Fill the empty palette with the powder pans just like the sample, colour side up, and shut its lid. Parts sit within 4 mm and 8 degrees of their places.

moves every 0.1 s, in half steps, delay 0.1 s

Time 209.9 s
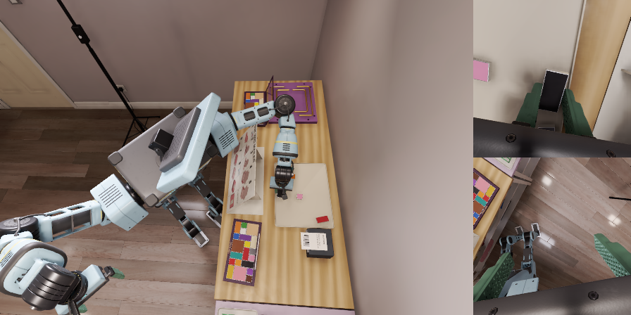C559 R391697261500600500427500431110e331675295 L535817386500600499401500517029e537730457

L518440580500480500500
L520438584502474500500
L523434585502470502500
L521432586502468502500
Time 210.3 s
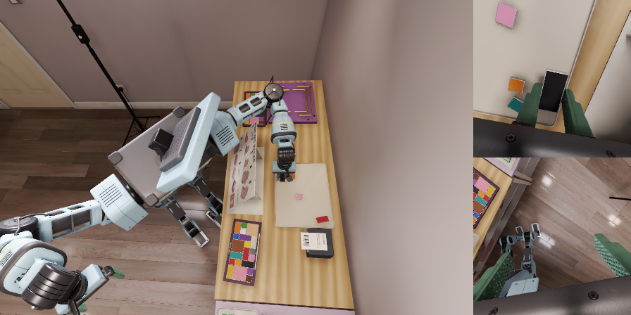C559 R391697261500600500427500431110e331675295 L539803403500600499400500499029e524737479

L517432586502466500500
L513434585502462500500e438548555
L506434585502462500500e445536541
L502436584502462502500
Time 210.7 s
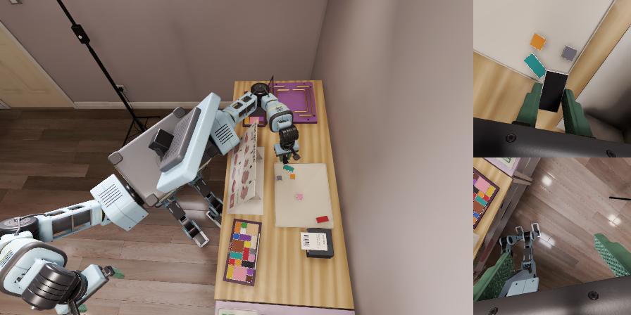C559 R391697261500600500427500431110e331675295 L542789422500600499404500473029e510748491

L500440584502462502500e452520531
L494446585502462502500e445498539
L485452589502462500500e437484540
L477460589502462500500e427480543
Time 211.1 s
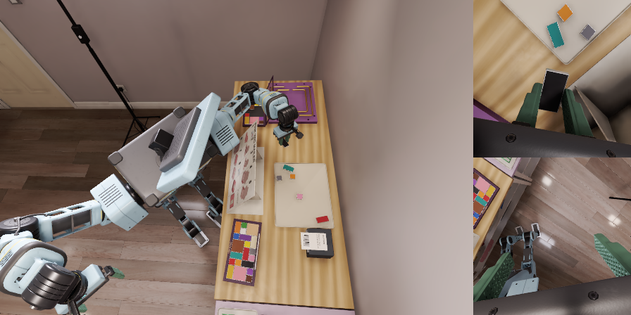C559 R391697261500600500427500431110e331675295 L540777440500600499415500447029e498750499

L472468588500462500500e421474540
L470478588500462500500e414474537
L467486591500464502500e408480530
L465494592502464502500e409494524
